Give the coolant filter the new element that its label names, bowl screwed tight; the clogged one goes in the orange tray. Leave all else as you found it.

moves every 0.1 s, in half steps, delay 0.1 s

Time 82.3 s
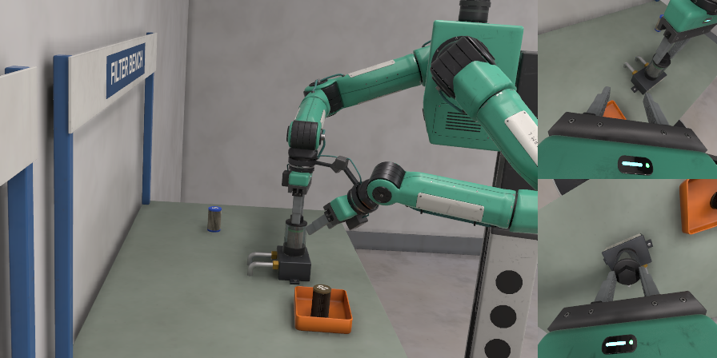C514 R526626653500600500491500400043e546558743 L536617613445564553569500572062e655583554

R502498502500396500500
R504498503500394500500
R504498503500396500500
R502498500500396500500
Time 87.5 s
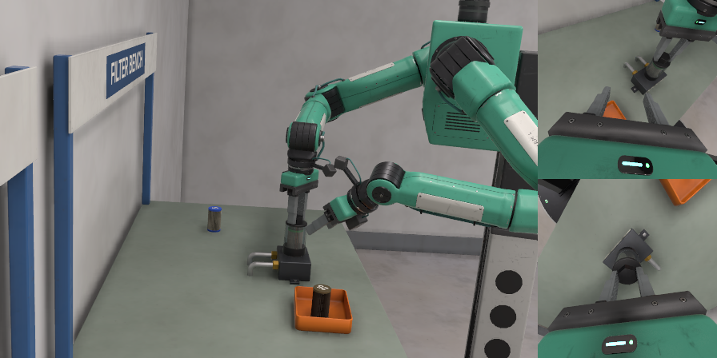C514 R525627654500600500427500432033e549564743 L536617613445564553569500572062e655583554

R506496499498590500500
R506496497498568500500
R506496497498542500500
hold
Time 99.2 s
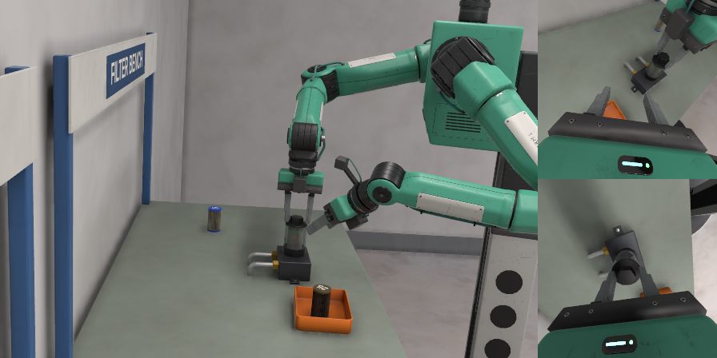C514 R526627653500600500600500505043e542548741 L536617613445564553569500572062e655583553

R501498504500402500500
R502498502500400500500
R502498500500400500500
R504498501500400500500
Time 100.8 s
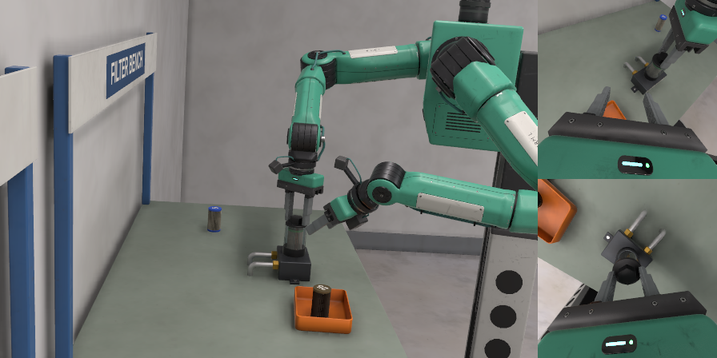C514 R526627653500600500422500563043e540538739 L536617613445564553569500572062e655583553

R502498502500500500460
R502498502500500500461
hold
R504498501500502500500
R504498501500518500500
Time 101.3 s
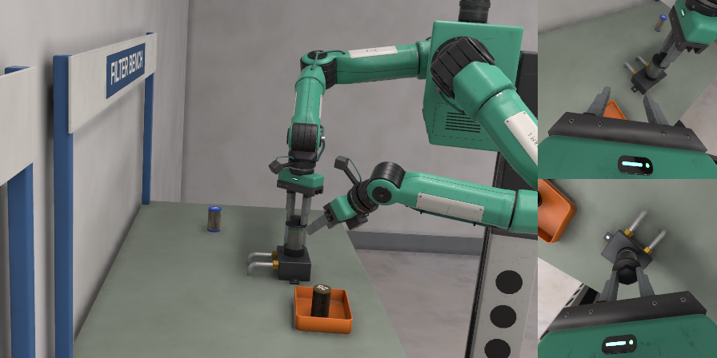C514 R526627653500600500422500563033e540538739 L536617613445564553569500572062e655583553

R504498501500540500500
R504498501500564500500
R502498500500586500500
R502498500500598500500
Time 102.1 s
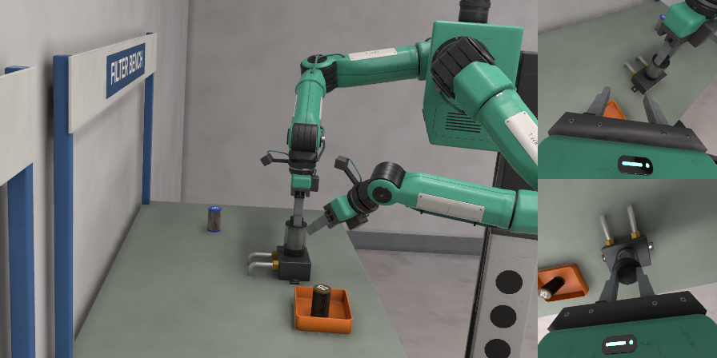C514 R526627653500600500525500597033e541542740 L536617613445564553569500572062e655583553

R502498502500600500500e505522505
R501498504500600500500
R503498505500600500500
R503498505500600500500
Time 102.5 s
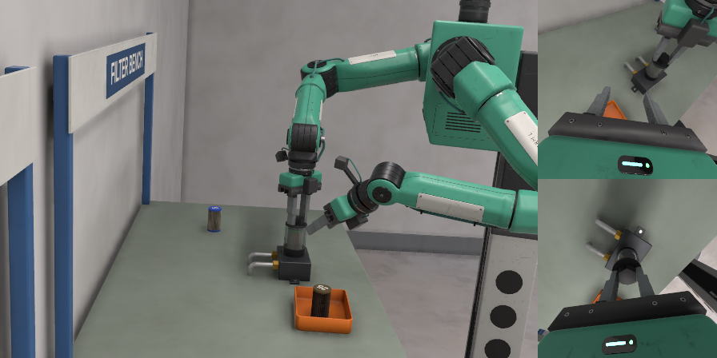C514 R526627653500600500580500560033e542546741 L536617613445564553569500572062e655583554

R503498505500598500500
R503498505500600500500
R505498505500600500500
R505498505500600500500
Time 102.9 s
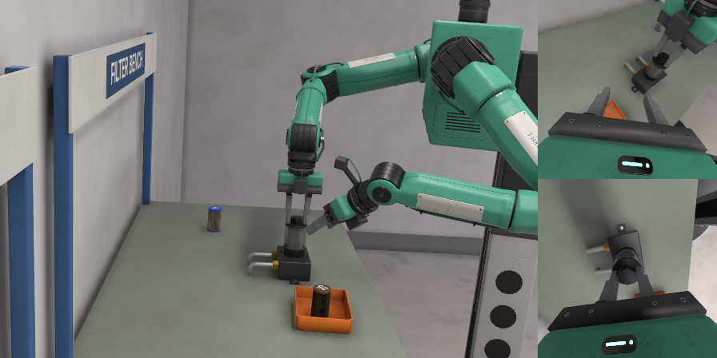C514 R526628653500600500599500488033e543549741 L536617613445564553569500572062e655583554

R505498505500600500500
R507498505500600500500
R508496503500598500500
R508496503500598500500
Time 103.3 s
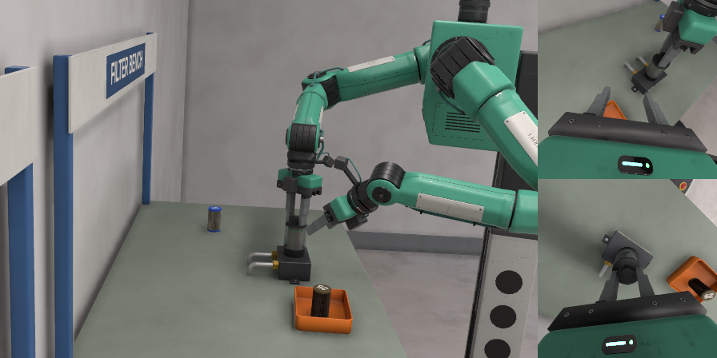C514 R525628653500600500563500422033e544554742 L536617613445564553569500572062e655583554

R508496503500598500500
R508496501500582500500
R508496501500562500500
R508496501500546500500
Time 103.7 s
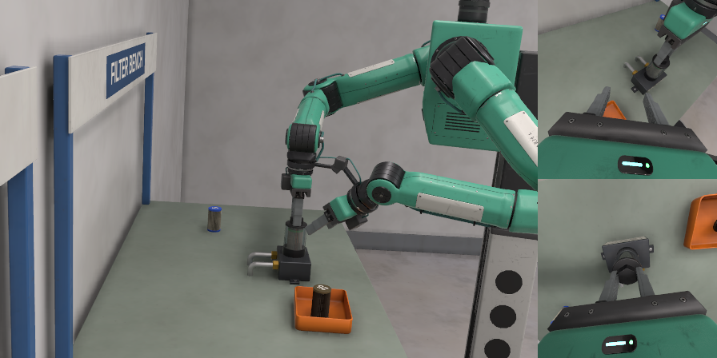C514 R525628653500600500493500400033e546560743 L536617613445564553569500572062e655583554

R508496501500534500500
R506496501500522500500
R504496501
hold
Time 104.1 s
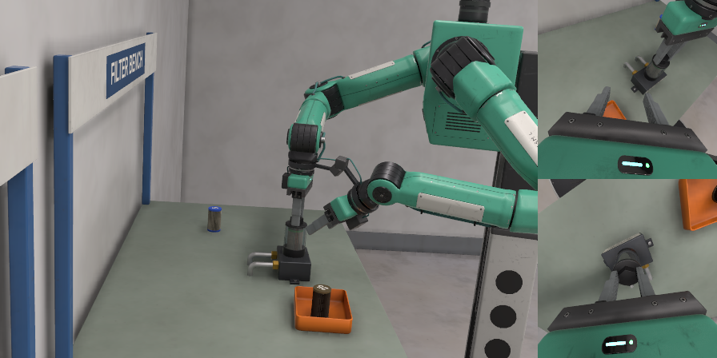C514 R526628653500600500475500403033e547561743 L536617613445564553569500572062e655583554

hold
R504496501498504500527
hold
hold
hold
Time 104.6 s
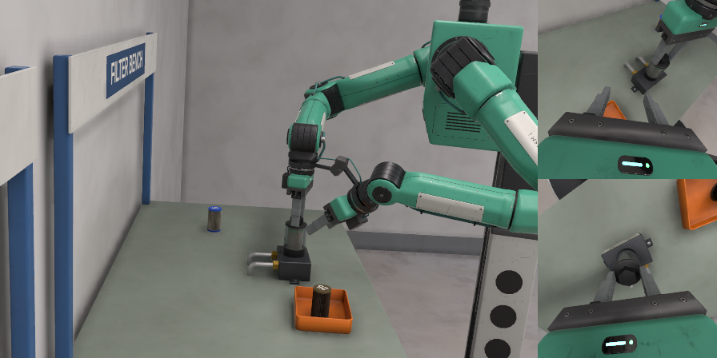C514 R526627653500600500473500404056e547561743 L536617613445564553569500572062e655583554

R502492502500502500500
R500474502
R501452506500500502500
R506430515495500507500
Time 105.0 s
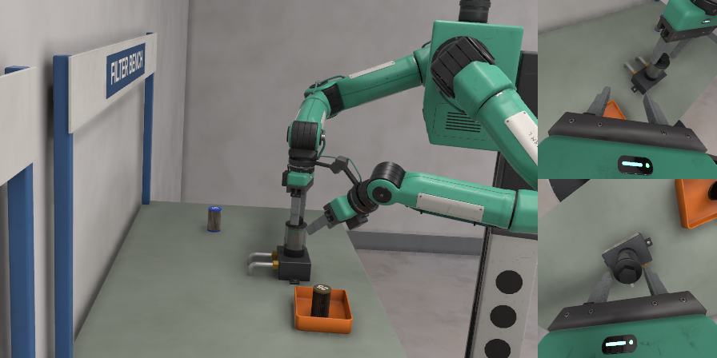C514 R526624653500600500472500404060e546558744 L536617613445564553569500572062e655583554

R510426528488500514500
R512444544483500522500
R515464555480500526500
R516474557478500527500
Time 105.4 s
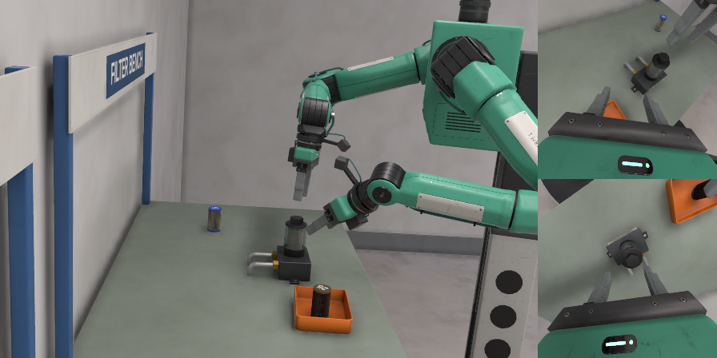C514 R527611659489599492473489404060e546554756 L536617613445564553569500572062e655583554

R515478555478500527500
R515478553478500527500
R517478553480500528500
R517478555480500528500e548508588
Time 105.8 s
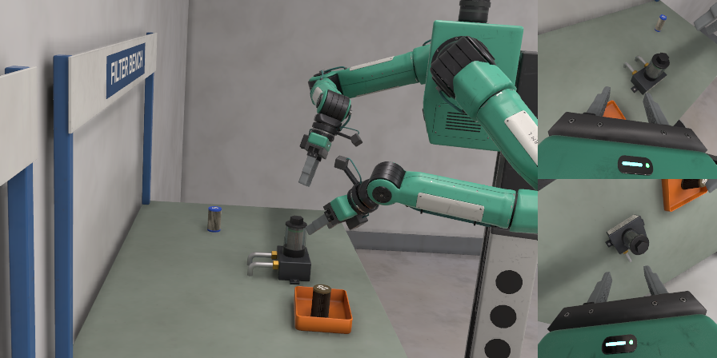C514 R530605673466590474478465409060e555556782 L536617613445564553569500572062e655583553

R517478555478500525500e555508586
R517478553478500525500e563514584
R516480547483500524500
R511484534487500518500
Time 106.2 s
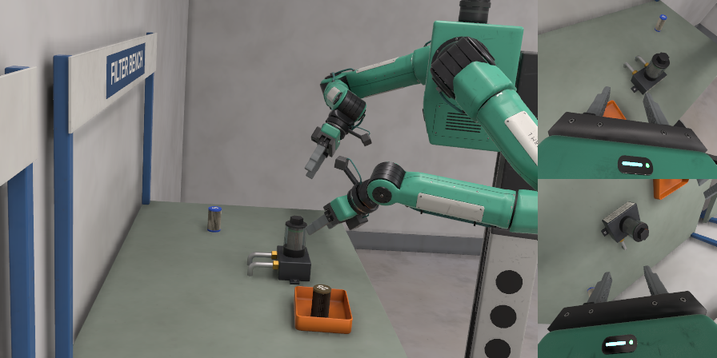C514 R534601684449577461487448415060e568559800 L536617613445564553569500572062e655583553

R507488521490500511500
hold
hold
hold
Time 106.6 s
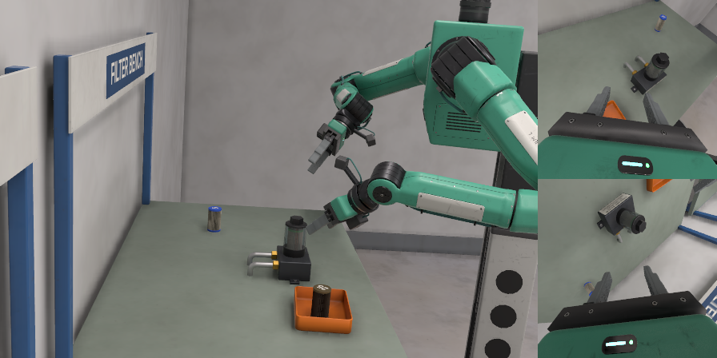C514 R535599688444571457491443418060e572560804 L537617613445564553569500572062e655583553

hold
hold
hold
R504500501
hold
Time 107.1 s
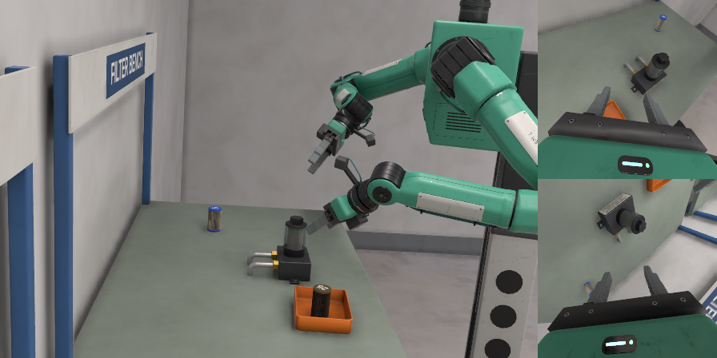C514 R535599688444571457491443418060e572560804 L536617613445564553569500572062e655583553

R504498501
hold
hold
hold
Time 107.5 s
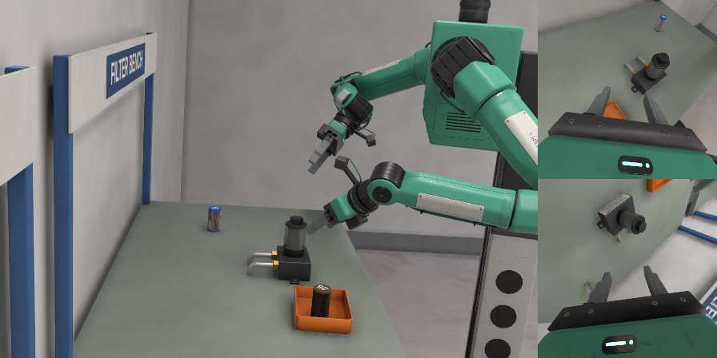C514 R535599688444571457491443418060e572560804 L536617613445564553569500572062e655583553

hold
hold
hold
hold
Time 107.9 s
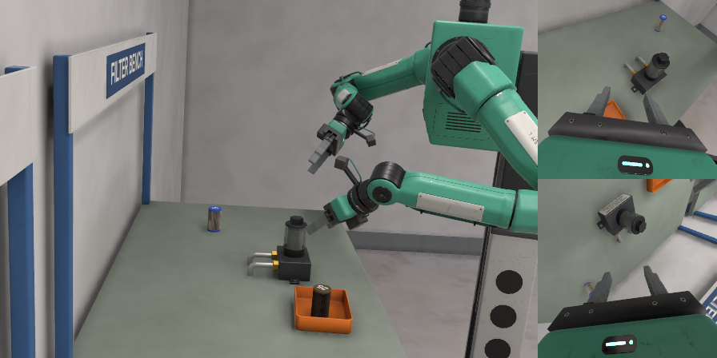C514 R535599688444571457491443418060e572560804 L536617613445564553569500572062e655583553

done
